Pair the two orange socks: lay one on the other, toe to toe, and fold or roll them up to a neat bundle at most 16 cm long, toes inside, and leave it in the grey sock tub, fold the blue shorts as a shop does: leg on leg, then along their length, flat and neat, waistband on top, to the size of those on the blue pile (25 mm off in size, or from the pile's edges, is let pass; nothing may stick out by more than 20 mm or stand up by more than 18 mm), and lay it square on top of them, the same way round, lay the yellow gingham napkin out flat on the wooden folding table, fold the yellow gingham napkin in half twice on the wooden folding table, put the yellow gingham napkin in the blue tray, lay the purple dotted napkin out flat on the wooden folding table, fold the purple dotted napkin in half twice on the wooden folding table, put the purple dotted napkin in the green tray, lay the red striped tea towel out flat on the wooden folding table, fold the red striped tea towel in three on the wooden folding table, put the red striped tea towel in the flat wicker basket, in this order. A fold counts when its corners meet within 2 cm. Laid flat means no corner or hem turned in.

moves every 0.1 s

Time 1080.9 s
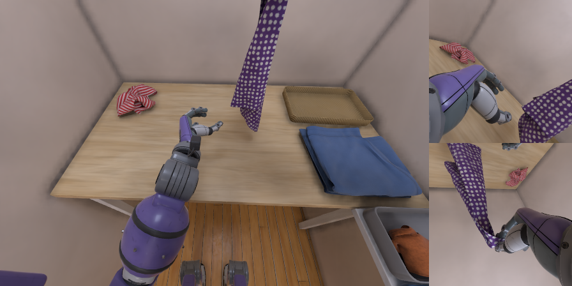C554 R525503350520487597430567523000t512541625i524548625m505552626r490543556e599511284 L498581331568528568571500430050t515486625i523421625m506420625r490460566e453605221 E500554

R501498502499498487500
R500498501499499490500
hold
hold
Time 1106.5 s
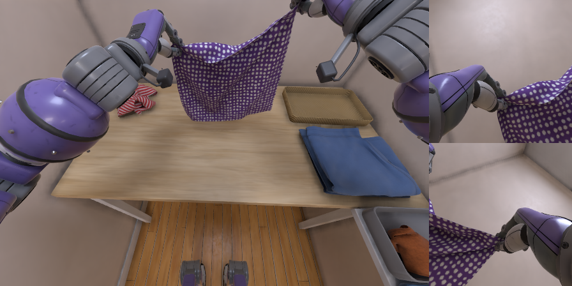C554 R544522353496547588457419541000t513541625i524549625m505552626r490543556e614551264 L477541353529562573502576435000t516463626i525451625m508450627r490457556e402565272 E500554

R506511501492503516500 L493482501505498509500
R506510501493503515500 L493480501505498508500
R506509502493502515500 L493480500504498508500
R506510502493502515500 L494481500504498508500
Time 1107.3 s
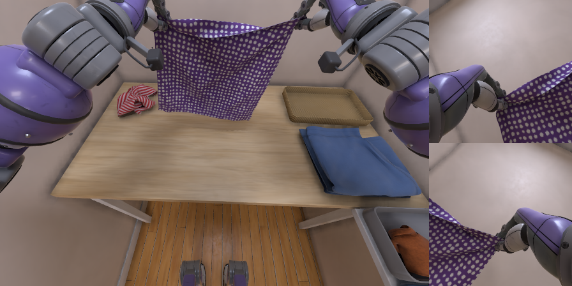C554 R547528353483557580488418556000t513541625i524549625m505552626r490543556e612558262 L472528353514558581491582443000t516463626i525451625m508450627r490457556e400556276 E500554

hold
hold
hold
hold
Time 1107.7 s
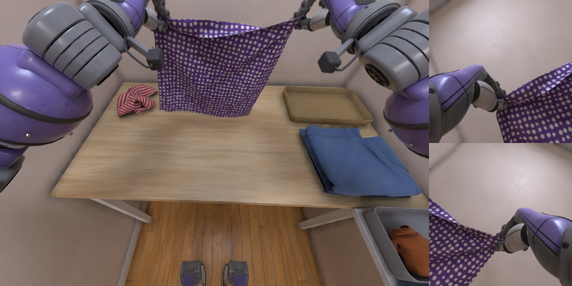C554 R547528353483557580488418556000t513541625i524549625m505552626r490543555e612558262 L472528353514558581491582443000t516463626i525451625m508450627r490457556e400556276 E500554

hold
hold
hold
hold
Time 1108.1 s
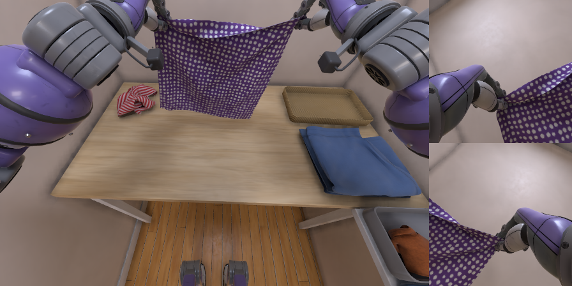C554 R547528353483557580488418556000t513541625i524549625m505552626r490543556e612558262 L472528353514558581491582443000t516463626i525451625m508450627r490457556e400556276 E500554

hold
hold
hold
hold
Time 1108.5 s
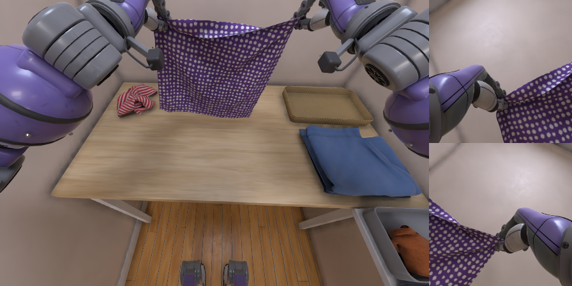C554 R547528353483557580488418556000t513541625i524549625m505552626r490543556e612558262 L472528353514558581491582443000t516463626i525451625m508450627r490457556e400556276 E500554

hold
hold
hold
hold
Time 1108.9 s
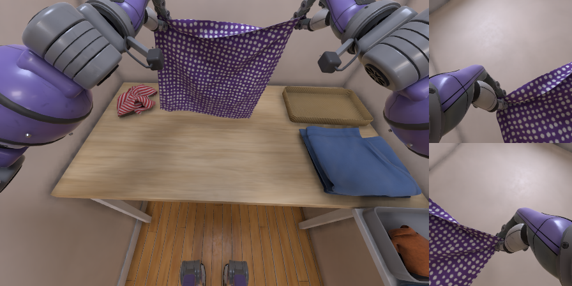C554 R547528353483557580488418556000t513541625i524549625m505552626r490543556e612558262 L472528353514558581491582443000t516463626i525451625m508450627r490457556e400556276 E500554

hold
hold
hold
hold
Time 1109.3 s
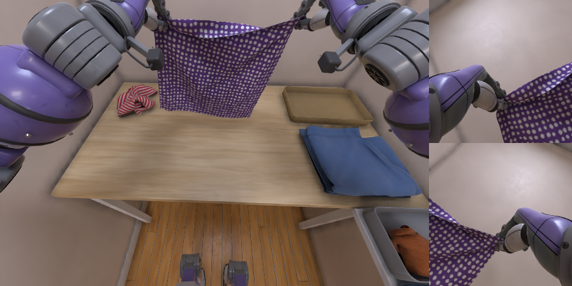C554 R547528353483557580488418556000t513541625i524549625m505552626r490543555e612558262 L472528353514558581491582443000t516463626i525451625m508450627r490457556e400556276 E500554

B498500500
B490500500
B478500500
B466500500
